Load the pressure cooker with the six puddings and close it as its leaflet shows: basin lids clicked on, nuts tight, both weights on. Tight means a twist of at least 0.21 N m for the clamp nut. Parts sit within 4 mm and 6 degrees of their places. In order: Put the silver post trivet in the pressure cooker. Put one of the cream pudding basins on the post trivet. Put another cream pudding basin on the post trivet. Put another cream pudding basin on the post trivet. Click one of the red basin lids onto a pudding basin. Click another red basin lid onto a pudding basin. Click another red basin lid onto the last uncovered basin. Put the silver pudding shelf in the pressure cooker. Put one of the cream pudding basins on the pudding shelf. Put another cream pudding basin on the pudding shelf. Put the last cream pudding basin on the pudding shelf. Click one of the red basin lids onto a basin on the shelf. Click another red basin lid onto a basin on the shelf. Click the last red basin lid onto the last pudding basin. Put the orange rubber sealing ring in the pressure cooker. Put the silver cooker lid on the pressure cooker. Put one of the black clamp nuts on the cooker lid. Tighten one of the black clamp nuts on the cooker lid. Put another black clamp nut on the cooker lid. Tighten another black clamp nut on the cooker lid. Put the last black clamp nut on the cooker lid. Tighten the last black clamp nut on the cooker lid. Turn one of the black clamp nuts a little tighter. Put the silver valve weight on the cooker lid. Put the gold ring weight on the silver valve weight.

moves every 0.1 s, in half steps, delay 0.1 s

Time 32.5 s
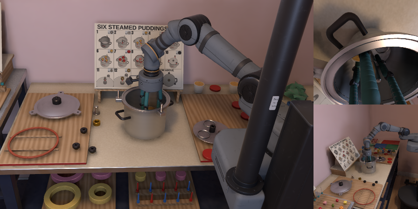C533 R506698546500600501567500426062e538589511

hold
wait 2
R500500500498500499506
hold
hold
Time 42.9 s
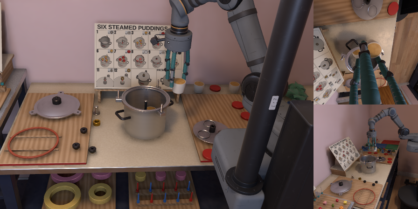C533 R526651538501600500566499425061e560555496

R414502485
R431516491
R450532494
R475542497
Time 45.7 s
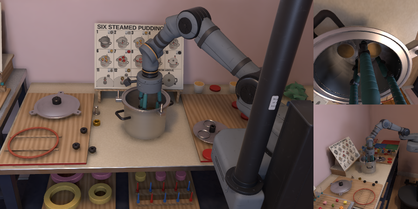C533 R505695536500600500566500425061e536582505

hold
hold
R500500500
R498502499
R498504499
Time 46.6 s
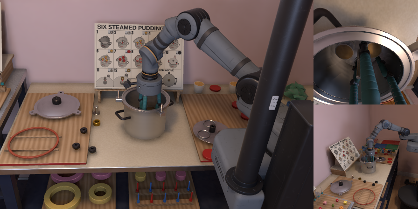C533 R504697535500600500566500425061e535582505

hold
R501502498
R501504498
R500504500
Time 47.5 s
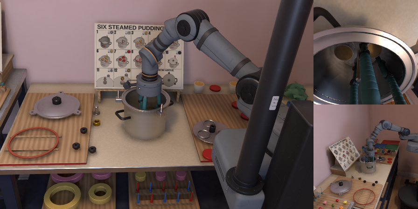C533 R504698535500600500566500425061e535583506

hold
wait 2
R500500500500500500505
hold
hold
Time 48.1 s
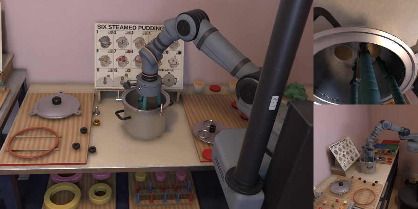C533 R504698535500600500566500425064e535583506

hold
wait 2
R500484500
R500468500
R502454501
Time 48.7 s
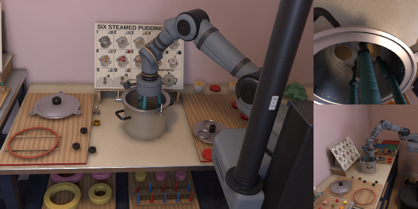C533 R504697535500600500566500425066e535582505

R502446501
R500444500
R498444499
R498444499
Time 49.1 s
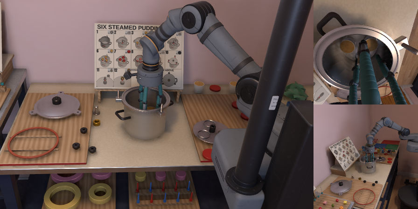C533 R505685535500600500566500425066e538575503

R498448499
R500468500
hold
hold
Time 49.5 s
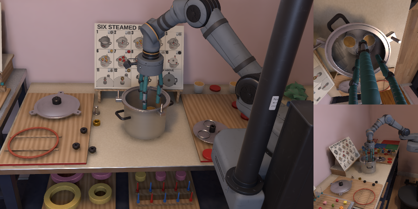C533 R504675535500600500566500425066e540570500

hold
R500482500
R501462498
R501442498
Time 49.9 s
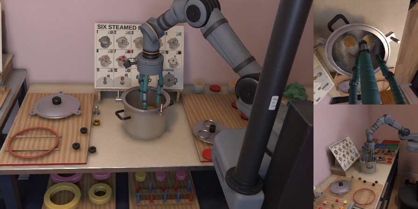C533 R504673535500600500566500425066e541569500

R505430498500502500507
R523426493
R544432486
R569458482
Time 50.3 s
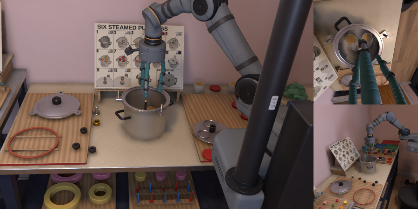C533 R506659534500600501566501425072e546562496

R584488478498502499500
R591504477498504499500
R594506476
R593506473499502497500
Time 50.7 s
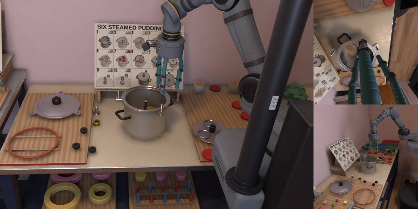C533 R523654530499600501564501424073e559552491

R591508473
R590512474498502499500
R589516476498504499500
R589518476
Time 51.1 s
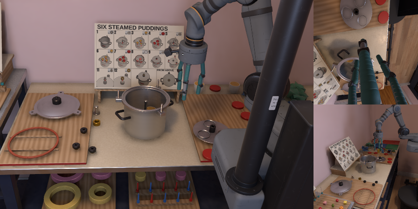C533 R544656524499600501563501423073e573546486

R587518475
R587522475
R587526475
R589526476498502499500
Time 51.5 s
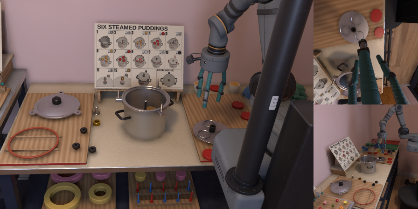C533 R563660518500600501563501422073e584544483

R587524475
R577522477e547500503
R569520482e557504505
R569520482
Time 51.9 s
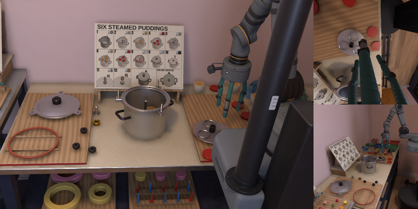C533 R582666512499600500562501421073e595543482

R577522479500502500500
R584522478
R587522475500502500500
R587522475
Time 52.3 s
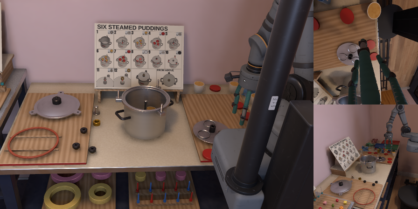C533 R599671508500600500561500421073e609545482

R585522476e566514487
R584522478e565518485
R585524476500502500500e561520485
R580526476e557522483
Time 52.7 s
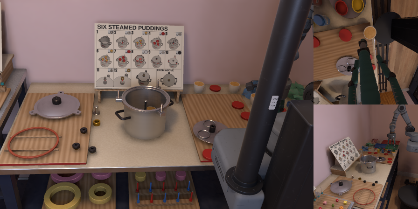C533 R617676502500600500561500421073e623548479

R569528480500502500500e551524487
R554530484e539526497
R534538490e523530507
R515540496
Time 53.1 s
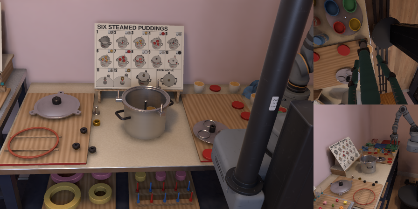C533 R633682498500600500560500420073e634553477

R504532500e503528512
R502522501
R501510498
R500502500
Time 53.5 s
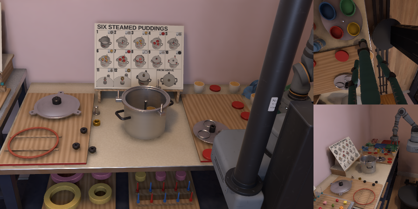C533 R635690497500600500560500420073e636559480

hold
hold
R498512499
R496526500500500500495
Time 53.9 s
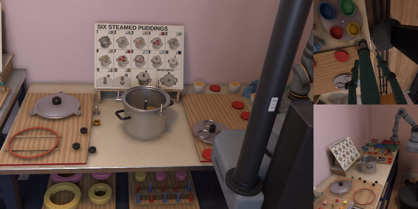C533 R635690497500600500560500420073e636559480

R495532502
R497532501
R500528500
R501522498
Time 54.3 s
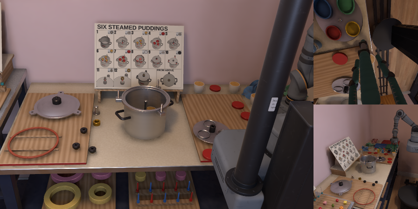C533 R634697497500600500560500420068e635565486

R500512500
hold
hold
hold
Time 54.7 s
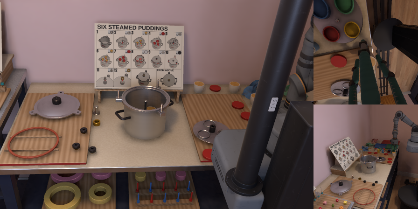C533 R634700497500600500560500420068e635568488

R500500500500500500489
hold
hold
hold
hold
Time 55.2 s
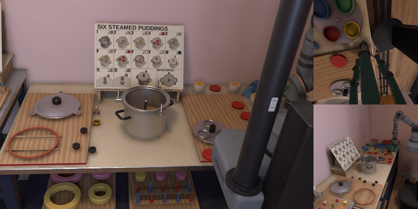C533 R634700497500600500560500420062e635567487

hold
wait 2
R497488501
R496478503
R496476505
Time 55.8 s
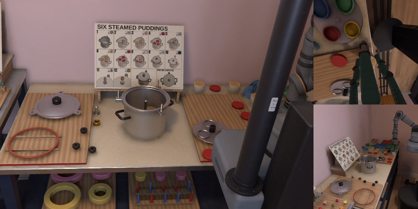C533 R634699497500600500560500420061e634567487

R496482503
R497490501
hold
hold
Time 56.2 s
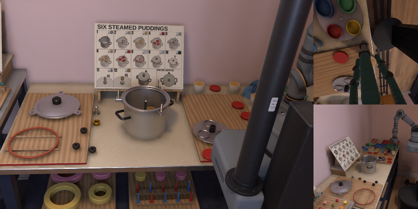C533 R633695498500600500560500420061e634563485

R494484504
R489464510
R481446513
R475432515
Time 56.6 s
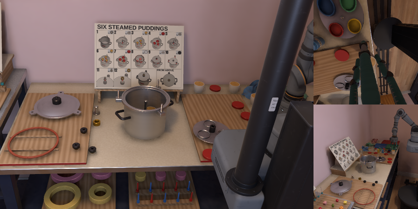C533 R632691499500600501560501420061e633560482

R471420519
R466414524e496464443
R462414524
R459418520
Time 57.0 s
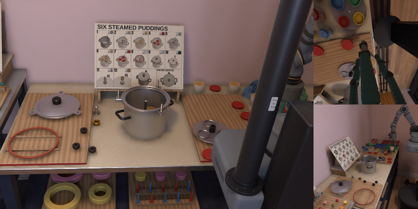C533 R625674503500600500560500420061e631550471

R451426523
R441434525
R430446526
R421460526
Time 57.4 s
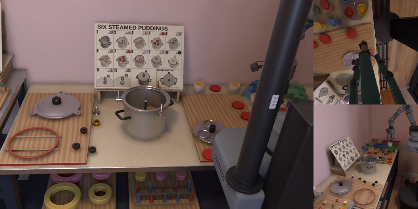C533 R615657508500600501560500420061e629545465

R413478529
R408492529
R407498527
R406500524
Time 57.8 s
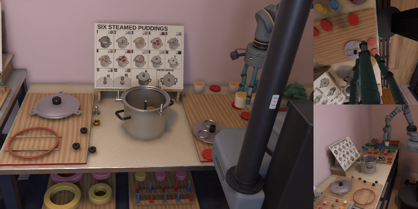C533 R596651515501600500560500420061e620545471

R405500523
R405500523e443524535
R406500524
R408500525
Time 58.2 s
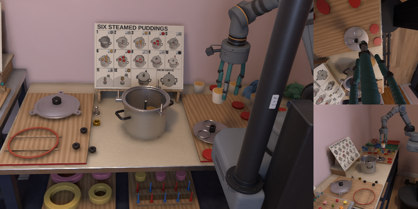C533 R575651520501600500560499420061e607549480

R406500524
R406500524
R407498522
R409498523
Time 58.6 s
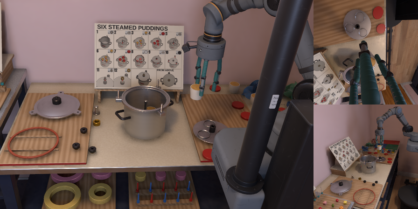C533 R555651526501600500560499420061e593555487

R408498525
R408498525
R409500523
R409500523
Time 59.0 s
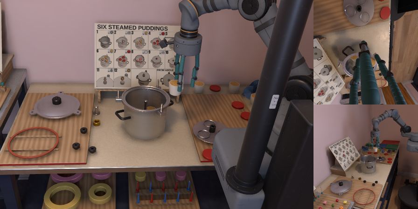C533 R534651531501600500560499420061e577561494

R408502525
R406504526
R408502525502498501500
R412502522
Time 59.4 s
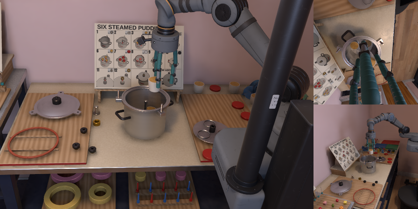C533 R514651537501600499560499420061e559569501

R427516518
R447534514
R472544509
R493544505
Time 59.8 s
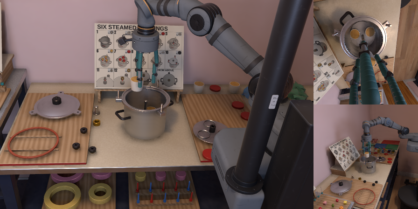C533 R498655541501600500560499420061e543579504

R502536501e507522503
R504524502
R502512501
hold
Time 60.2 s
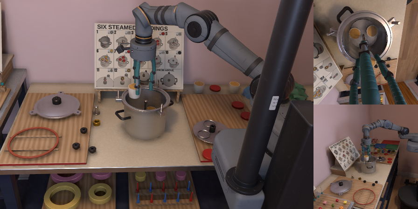C533 R497664542500600500560500420061e543584505

hold
hold
R500516500
R500534500
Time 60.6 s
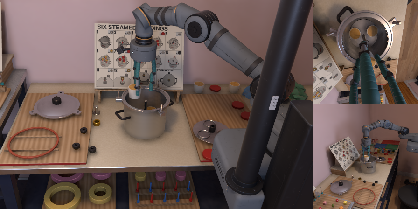C533 R497664542500600500560500420061e543584505

R500544500
R502544501
R501546498
R498548499
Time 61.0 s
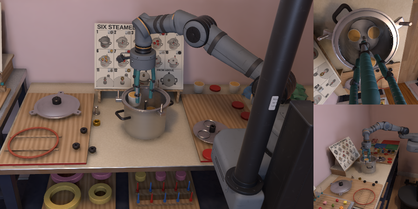C533 R497674542501600500560500420061e542588506

R499546502
R499542502
R499534502
R500526500
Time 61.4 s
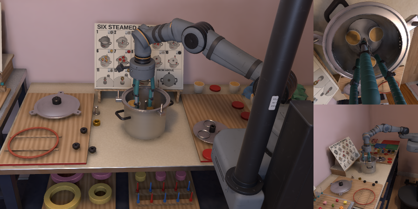C533 R497684542501600500560500420061e542594507

R500512500
hold
R500498500
hold
R500500500
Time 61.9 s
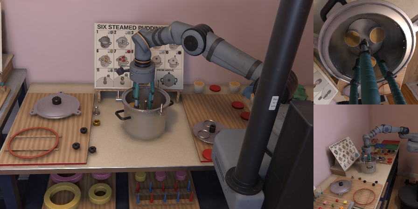C533 R497687542500600500560500420061e541596507

R498504499
R499508497
R498508499
R500508500
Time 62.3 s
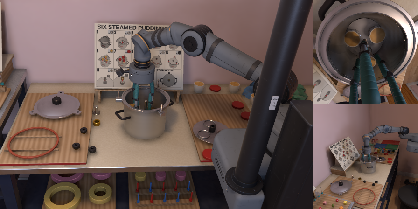C533 R497688541500600500560500420061e541596507

R500510500
R501512498
R501510498
R501508498
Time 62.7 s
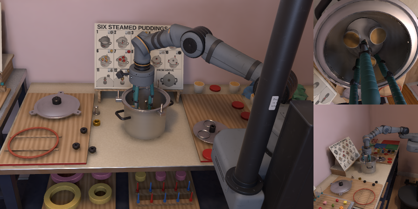C533 R497691541500600500560500420061e541598507

R500510500
R500510500
R500510500
R503510499
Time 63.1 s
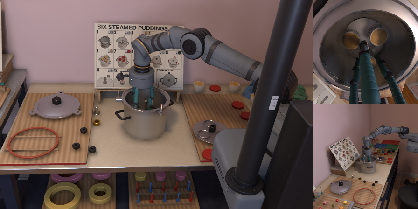C533 R497693541500600500560500420061e541599507

R500510500
R500510500
R498508499
R500506500
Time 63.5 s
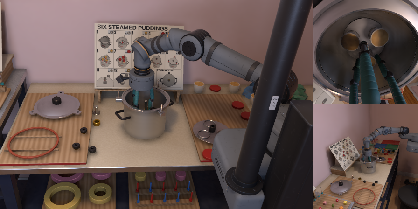C533 R497695541500600500560500420061e541601507

R500504500
R500504500
R500504500
R500504500
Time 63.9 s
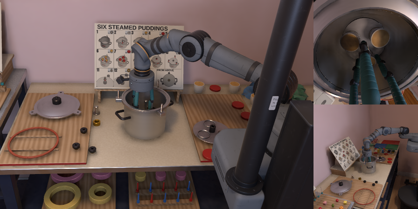C533 R497696541500600500560500420061e540602507

R500504500
R500504500
R500504500
R500504500
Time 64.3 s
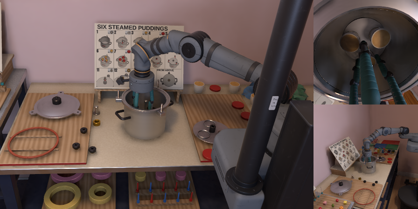C533 R497698541500600500560500420061e540602507

hold
R498504499
R498506499
R500500500
hold
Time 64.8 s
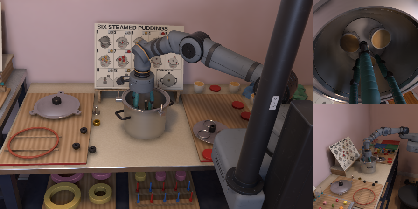C533 R497698541500600500560500420061e540603508

hold
hold
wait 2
R498500499500500500515
R498500499500500500505
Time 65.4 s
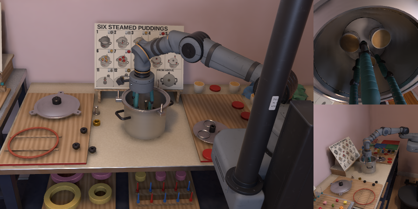C533 R497698541500600500560500420061e540603508

hold
hold
hold
hold
R500484500
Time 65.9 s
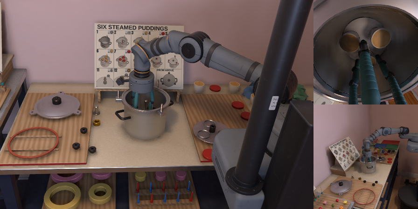C533 R497698541500600500560500420066e540603507

R500468500
R503454499
R501448498
R501444498
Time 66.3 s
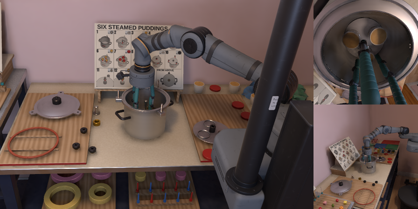C533 R497690541500600500560501420066e541598507

R501444498
R501444498
R500448500
R500470500
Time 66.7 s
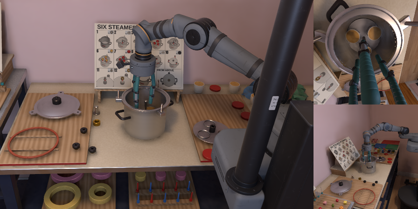C533 R497678541500600501560501420066e542590506

R500492500
hold
hold
R499480502
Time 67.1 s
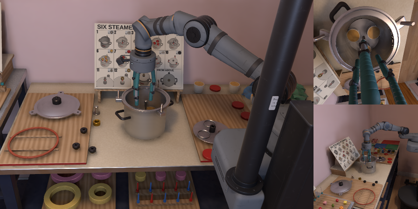C533 R497675541500600500560500420066e542588505

R499460502
R500440500
R505428498500500500519
R527424500
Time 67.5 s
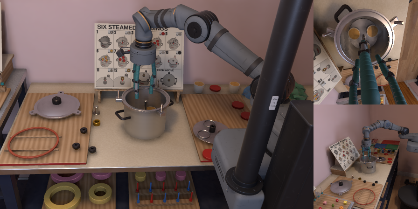C533 R497665541500600500560501420066e543584505

R551432496499502497500
R576460494499504497500
R592490493
R598504494498504499500e586470492
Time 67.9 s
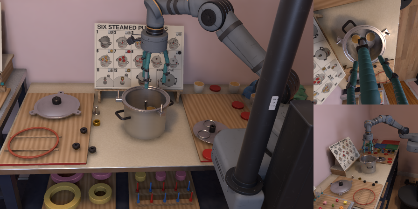C533 R509653540500600501559501419085e552573502

R596506495
R595510492498504499500
R595514492498504499500
R594516494
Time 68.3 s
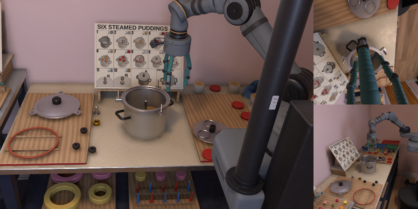C533 R531655538500600501557501418085e570566500

R592520493498502499500
R592526493
R590532492498502499500
R590536492
